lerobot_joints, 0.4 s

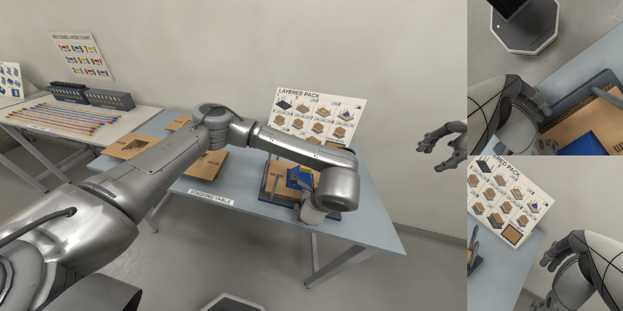R joints 56 102 -49 128 70 -59 59, 581 -434 263, 8 1 -100, 99 -8 8, 56, tips 13 15 134, 26 87 135, 7 87 135, -11 43 71. L joints 90 12 -81 94 -111 85 99, 496 -138 65, 82 -4 -57, 57 -3 82, 37, tips 14 -22 134, 25 -76 134, 6 -76 135, -11 -44 68. Torso joints 697. Base. Head 14 41. Camera 137 18 553, 72 19 -66, 25 -97 0
{"right_j1.pos": 55.6, "right_j2.pos": 101.9, "right_j3.pos": -48.6, "right_j4.pos": 127.9, "right_j5.pos": 70.4, "right_j6.pos": -59.0, "right_j7.pos": 58.5, "right_grip.pos": 54, "right_thumb_x.pos": 12.7, "right_thumb_y.pos": 14.6, "right_thumb_z.pos": 133.8, "right_index_x.pos": 25.7, "right_index_y.pos": 86.8, "right_index_z.pos": 135.4, "right_middle_x.pos": 7.0, "right_middle_y.pos": 86.9, "right_middle_z.pos": 135.2, "right_ring_x.pos": -10.7, "right_ring_y.pos": 43.4, "right_ring_z.pos": 70.8, "left_j1.pos": 89.5, "left_j2.pos": 11.6, "left_j3.pos": -80.7, "left_j4.pos": 94.2, "left_j5.pos": -110.9, "left_j6.pos": 85.0, "left_j7.pos": 99.0, "left_grip.pos": 36, "left_thumb_x.pos": 14.0, "left_thumb_y.pos": -22.4, "left_thumb_z.pos": 133.7, "left_index_x.pos": 25.3, "left_index_y.pos": -75.9, "left_index_z.pos": 134.4, "left_middle_x.pos": 6.3, "left_middle_y.pos": -75.5, "left_middle_z.pos": 135.0, "left_ring_x.pos": -10.7, "left_ring_y.pos": -44.3, "left_ring_z.pos": 68.4, "t1.pos": 697.0, "forward.pos": 0.0, "left.pos": 0.0, "turn_left.pos": 0.0, "pan.pos": 14.3, "tilt.pos": 41.3}

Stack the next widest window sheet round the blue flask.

{"right_j1.pos": 55.7, "right_j2.pos": 101.7, "right_j3.pos": -48.6, "right_j4.pos": 127.9, "right_j5.pos": 70.4, "right_j6.pos": -59.2, "right_j7.pos": 58.6, "right_grip.pos": 54, "right_thumb_x.pos": 13.0, "right_thumb_y.pos": 14.8, "right_thumb_z.pos": 133.8, "right_index_x.pos": 25.7, "right_index_y.pos": 86.8, "right_index_z.pos": 135.6, "right_middle_x.pos": 6.9, "right_middle_y.pos": 86.3, "right_middle_z.pos": 135.3, "right_ring_x.pos": -10.7, "right_ring_y.pos": 43.4, "right_ring_z.pos": 70.5, "left_j1.pos": 89.1, "left_j2.pos": 17.5, "left_j3.pos": -80.7, "left_j4.pos": 107.3, "left_j5.pos": -110.9, "left_j6.pos": 87.6, "left_j7.pos": 105.9, "left_grip.pos": 37, "left_thumb_x.pos": 13.8, "left_thumb_y.pos": -23.4, "left_thumb_z.pos": 133.8, "left_index_x.pos": 25.3, "left_index_y.pos": -77.9, "left_index_z.pos": 135.4, "left_middle_x.pos": 7.1, "left_middle_y.pos": -77.7, "left_middle_z.pos": 135.0, "left_ring_x.pos": -10.7, "left_ring_y.pos": -43.8, "left_ring_z.pos": 70.7, "t1.pos": 697.0, "forward.pos": 0.0, "left.pos": -0.2, "turn_left.pos": 0.0, "pan.pos": 14.2, "tilt.pos": 41.4}
